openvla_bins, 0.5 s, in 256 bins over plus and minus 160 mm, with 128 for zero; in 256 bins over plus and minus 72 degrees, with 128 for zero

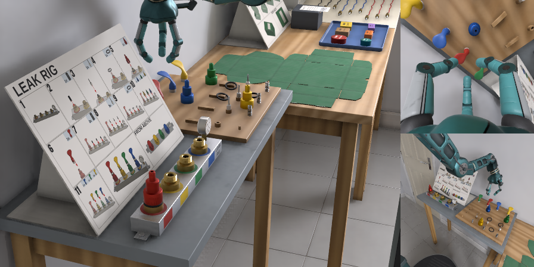R -101 -199 1513, 0 90 43, -8 43 -90, 42, tips 0 -29 152, 25 14 152, -25 15 153. Base. Camera 605, 0 -90 -43

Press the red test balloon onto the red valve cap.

128 157 142 128 128 128 72 128 128 128 128 128 128 128 128 128 128 128 128
